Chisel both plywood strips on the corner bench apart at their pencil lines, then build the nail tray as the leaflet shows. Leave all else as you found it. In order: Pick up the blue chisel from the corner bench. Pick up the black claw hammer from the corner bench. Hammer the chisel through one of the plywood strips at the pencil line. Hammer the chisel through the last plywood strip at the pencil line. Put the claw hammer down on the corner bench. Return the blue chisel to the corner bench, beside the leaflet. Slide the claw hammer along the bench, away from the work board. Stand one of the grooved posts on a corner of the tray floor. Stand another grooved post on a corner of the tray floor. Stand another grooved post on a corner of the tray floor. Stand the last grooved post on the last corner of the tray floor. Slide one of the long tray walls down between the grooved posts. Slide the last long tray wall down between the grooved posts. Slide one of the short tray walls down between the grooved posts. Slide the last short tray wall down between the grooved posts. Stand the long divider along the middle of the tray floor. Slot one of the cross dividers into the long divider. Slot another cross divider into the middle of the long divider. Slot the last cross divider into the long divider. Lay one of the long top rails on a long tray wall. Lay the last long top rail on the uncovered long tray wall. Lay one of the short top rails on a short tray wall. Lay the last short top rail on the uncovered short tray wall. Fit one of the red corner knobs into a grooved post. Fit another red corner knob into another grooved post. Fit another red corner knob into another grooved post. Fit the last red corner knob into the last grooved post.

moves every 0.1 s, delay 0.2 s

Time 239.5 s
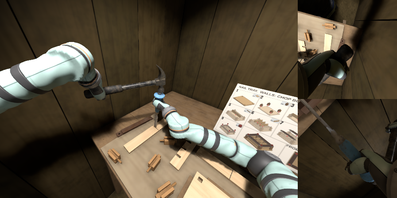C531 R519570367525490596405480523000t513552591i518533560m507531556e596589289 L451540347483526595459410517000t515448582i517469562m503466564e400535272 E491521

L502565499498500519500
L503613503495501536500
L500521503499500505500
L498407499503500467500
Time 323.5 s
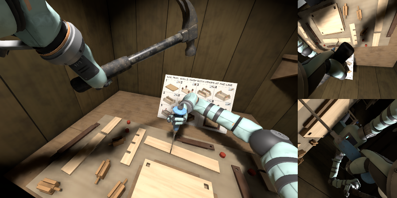C530 R519572325402498480520493402000t514553590i517534560m507530555e596572297 L469525317491523597442419513000t516448582i517468561m503467563e398522265 E491521

L503519501498500506500
L500406499503500468500
L496407495504500468500
L496471494502500487500
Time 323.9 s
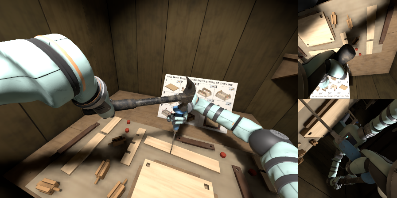C531 R519571324402498480520492402000t514553590i517534560m507530555e595571295 L470533317488523597452414515000t516448582i517468561m503465563e398522265 E491521

L501564500497500518500e509517517
L505611502495500536500e522523530
L504519502499500506500e506504506
L500406500504500468500e487485480
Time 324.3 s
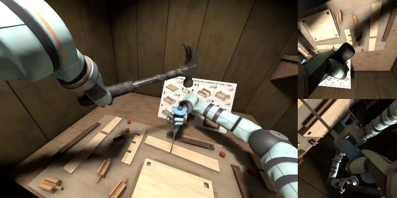C530 R519571325402498480521493402000t514553590i517534560m507530555e596571296 L470551317484522596469407517000t516448582i517468561m503467562e401526270 E491521

L495408495504500468500
L495460494502500483500
L498492499
hold
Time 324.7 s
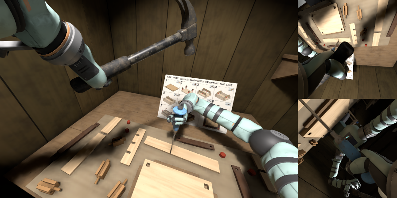C530 R519572325402498480521493402000t514553590i517534560m507530555e596572297 L469524317491523597441420513000t516448582i517468561m503467563e398522265 E491521

hold
hold
hold
hold
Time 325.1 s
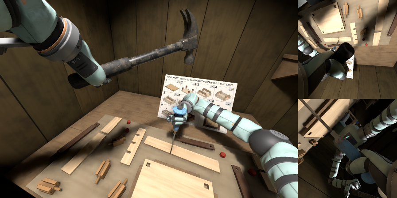C530 R519571324402498480520493402000t514553590i517534560m507530555e595571296 L469524317491523597442419513000t516448582i517468561m503466563e398521264 E491521

L500497499
hold
L501498500499500495500
L502499501494502494500
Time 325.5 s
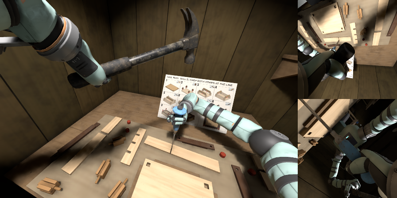C530 R519571325402498480520493402000t514553590i517534560m507530555e596571296 L469523317491523597442419513000t516448582i517468561m503466563e398521264 E491521

L503513503488502497500
L505573502488500519500
L505612499492500534500
L502520499498501505500
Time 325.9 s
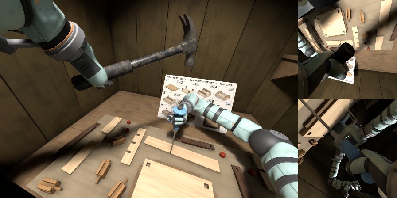C530 R519572325402498480520493402000t514553590i517534560m507530555e596572296 L470538319488534593452416525000t516448582i517469562m503467563e401523269 E491521

L499407500503500468500
L495409497504500468500
L496472495503501487500
L502565498498501519500
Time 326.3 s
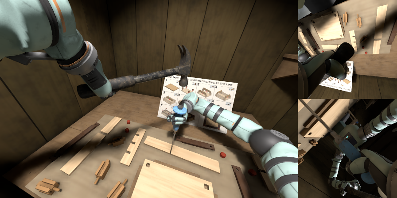C530 R519572324402498480520493402000t514553590i517534560m507530555e596571296 L470526318492535593441423524000t516448582i517469562m503468564e399521265 E491521

L506612501495500536500
L503519502499500506500e505505506
L499406500504500468500e487487482
L495408495504500468500m500501496
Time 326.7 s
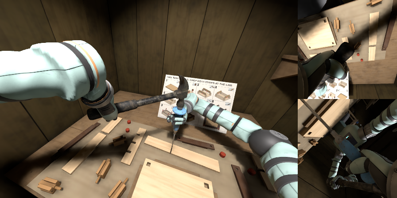C531 R519571324402498480520492402000t514553590i517534560m507530555e595571295 L471548318485535593461412527000t516448582i517469562m503467563e401525269 E491521

L496471494502500487500
L501564498498501519500
L506611501496501536500
L503520502499500506500
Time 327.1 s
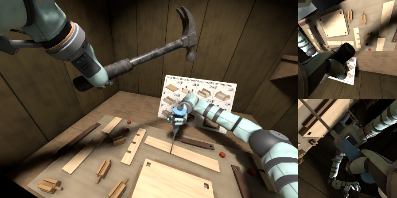C530 R519572325402498480521493402000t514553590i517534560m507530555e596572297 L470538319489535593451416526000t516448582i517469562m503467563e401524269 E491521

L499407500503499468500
L495408496503500469500
L496470494502501488500
L502564498498501519500
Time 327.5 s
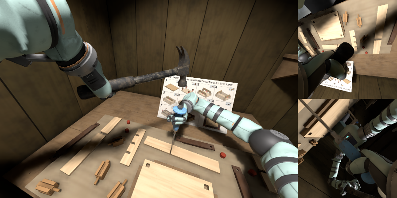C530 R519572324402498480520493402000t514553590i517534560m507530555e596571296 L470527318492536593441423525000t516448582i517469562m503468564e399521265 E491521

L506612501496500536500
L503519502499500505500e506505506
L499406501503499468500e488486482
L495407496504500469500
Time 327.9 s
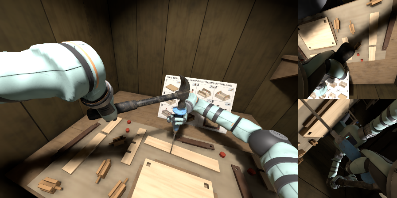C531 R519571324402498480521492402000t514553590i517534560m507530555e595571295 L470542318487536593455415527000t515448582i517469562m503465565e401525269 E491521

L496470494503501487500
L502564498498501518500
L506611501496500536500
L503519502499499506500
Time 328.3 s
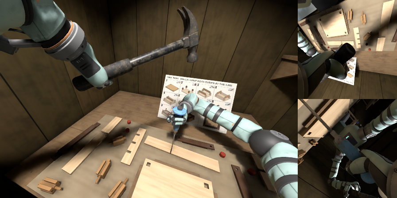C530 R519572325402498480520493402000t514553590i517534560m507530555e596572297 L471538319490535593451417526000t516448582i517469562m503467563e401524269 E491521

L499406500503499468500
L495407496503500469500
L496470494502501487500
L502564498498501518500
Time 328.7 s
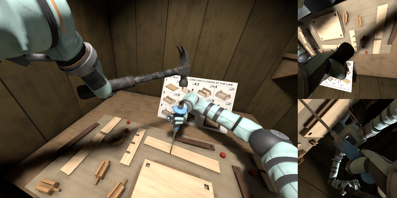C530 R519572324402498480520493402000t514553590i517534560m507530555e596571296 L470527318492535593442423525000t516448582i517469562m503467564e399520265 E491521

L506611501496500536500
L503519502499500506500e506505507
L499406500503500468500e488486482
L495408496503500469500
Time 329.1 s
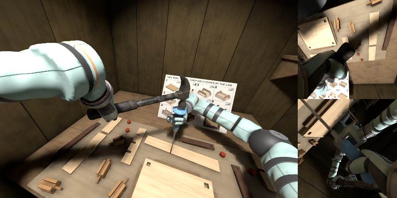C530 R519572325402498480521492402000t514553590i517534560m507530555e595571295 L471548319486534593461412527000t516448582i517469562m503467564e401525270 E491521

L496471494502500487500
L502563498498500519500
L506611501496500537500
L503520502499500506500
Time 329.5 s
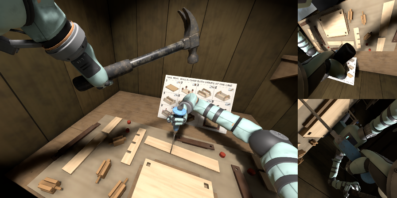C530 R519572325402498480520493402000t514553590i517534560m507530555e596572297 L471538319489535593451417526000t516448582i517469562m503467563e401524269 E491521

L499406500503500468500
L495407496504500468500
L496470494502500487500
L502564498498501519500
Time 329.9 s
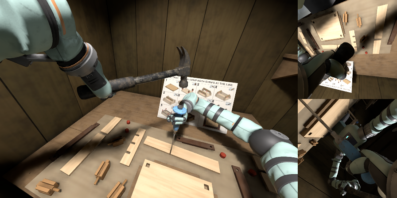C530 R519572325402498480520493402000t514553590i517534560m507530555e596571296 L470526318493535594440424524000t516448582i517469562m503468563e399521266 E491521

L506611501496501536500
L503520502499500506500e506506507
L499406501503499468500m500501495e488486482
L495408496503500469500e490486483
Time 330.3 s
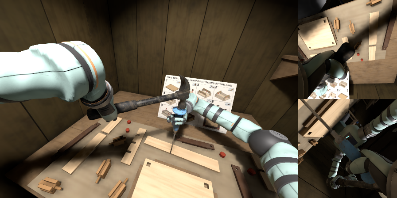C531 R519571324402498480520492402000t514553590i517534560m507530555e595571295 L470542318487535593456414526000t515448582i517469562m503465565e401525269 E491521

L496471494502500487500e497499496
L502564498498501518500
L505611501496501536500
L503519502499500506500
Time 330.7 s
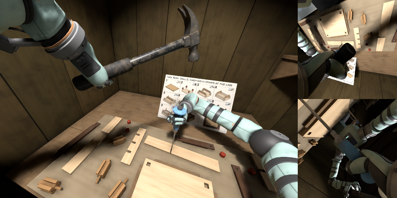C530 R519572325402498480520493402000t514553590i517534560m507530555e596572297 L471538319489535593451417526000t516448582i517469562m503467563e401524269 E491521

L499406500503499468500
L495408495503500469500
L496471494502500488500
L502564499498500519500
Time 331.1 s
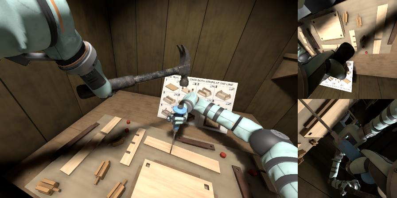C530 R519571324402498480520493402000t514553590i517534560m507530555e596571296 L470526318493536593441423525000t516448582i517469562m503468564e399520265 E491521

L506611502496500536500
L504519502499500505500m500501496e505505506
L499406500503500468500e487487482
L495407495504501469500
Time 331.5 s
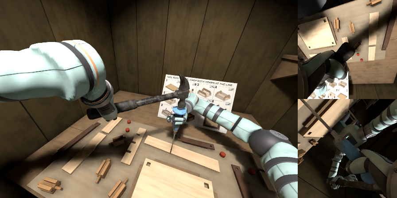C531 R519571324402498480520492402000t514553590i517534560m507530555e595571295 L470542318487535593455415526000t515448582i517469562m503465565e401525269 E491521

L495459493503501483500
hold
hold
L502496502500499497500
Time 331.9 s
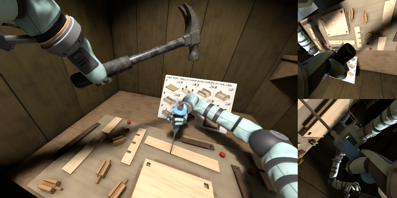C530 R519572325402498480520493402000t514553590i517534560m507530555e596572297 L470525318495534594440424525000t516448582i517469562m503466564e399522266 E491521

L502496499
L501496497
hold
hold
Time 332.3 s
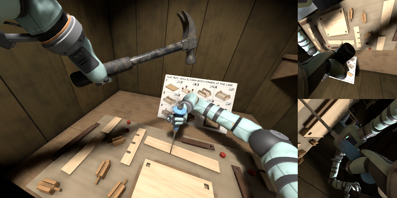C530 R519572324402498480520493402000t514553590i517534560m507530555e596571296 L470525318494535594440424524000t516448582i517469562m503466564e399521265 E491521

hold
L501496499
L502507498500500501500
L504568498498500521500
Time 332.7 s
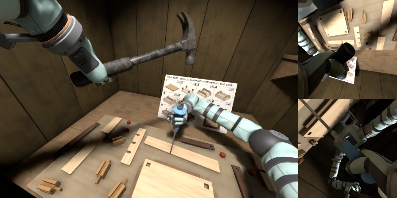C530 R519572325402498480520493402000t514553590i517534560m507530555e596571296 L470525318494535594440424524000t516448582i517469562m503466564e399521265 E491521

L504610498495500535500
L501519499499500505500
L498408500503500467500
L495409497503500468500
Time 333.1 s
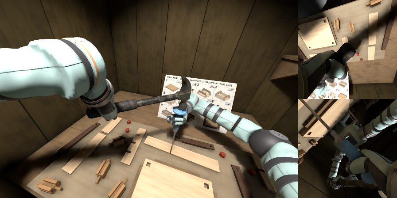C530 R519571324402498480520492402000t514553590i517534560m507530555e595571296 L471547318485534593462411526000t516448582i517469562m503467564e402524269 E491521

L497472495502501487500
L502564498498501519500
L505611501495500536500
L503520502499500506500
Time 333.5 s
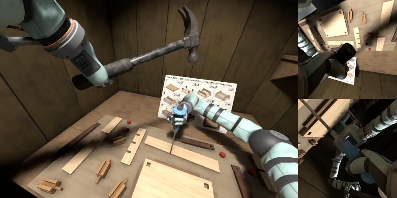C530 R519572325402498480520493402000t514553590i517534560m507530555e596572297 L471538319489535593452416525000t516448582i517469562m503467563e401523269 E491521

L499408500504500468500e487486481
L495408495504500468500e490488484
L496470493502500487500
L502564498498501519500
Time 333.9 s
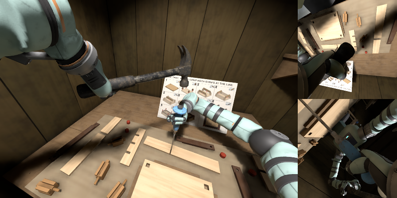C530 R519572324402498480520493402000t514553590i517534560m507530555e596571296 L470526318492535593442422524000t516448582i517469562m503467564e399520265 E491521

L505612502495500536500
L503520502498500505500
L499407500503500468500
L495408496504500469500
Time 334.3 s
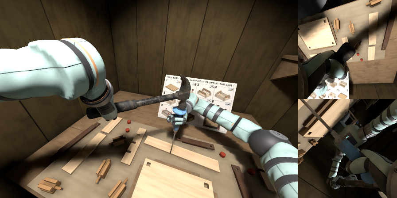C531 R519571324402498480520492402000t514553590i517534560m507530555e595571295 L471547318485535593461412527000t516448582i517469562m503467564e401524269 E491521

L496471494502500487500
L502564498498500519500
L505611501496500536500
L503519502499500505500e505507507
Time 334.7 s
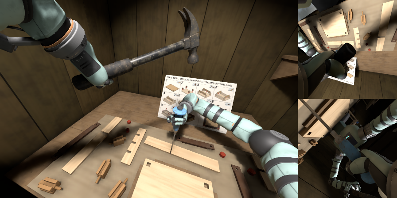C530 R519572325402498480520493402000t514553590i517534560m507530555e596572297 L471538318489535593452416525000t516448582i517469562m503467563e401523269 E491521

L499406500503500468500e487486481
L495407495503500469500e490486483
L496470494502501487500
L502565499498501518500
